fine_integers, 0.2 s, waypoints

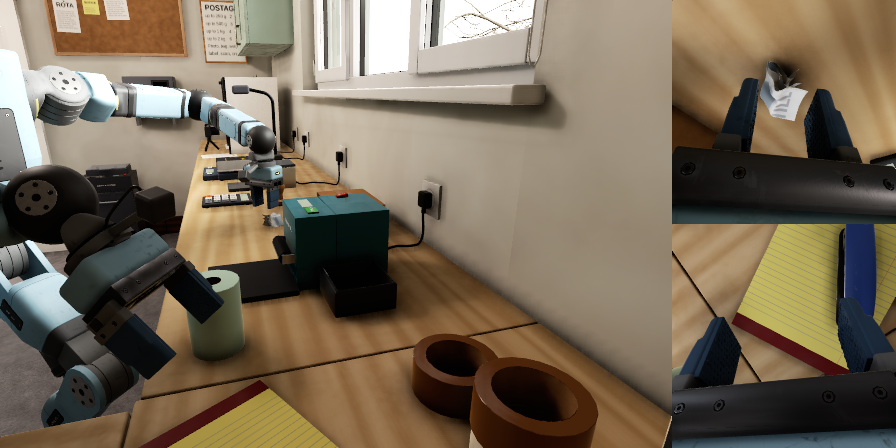R 856 -74 927, 66 21 -72, 30 -96 0, 85. L 456 562 859, 0 0 -100, -100 2 0, 42. Camera 1165 -309 1153, -46 83 -31, 88 48 -1
85645,-7351,92737,-27804,-4213,-11268,8455,45590,56209,85871,-22015,22388,20,4181

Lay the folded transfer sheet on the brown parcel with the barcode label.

85612,-7316,92709,-27865,-4035,-11276,8455,45277,59145,83531,-21919,22485,5,181
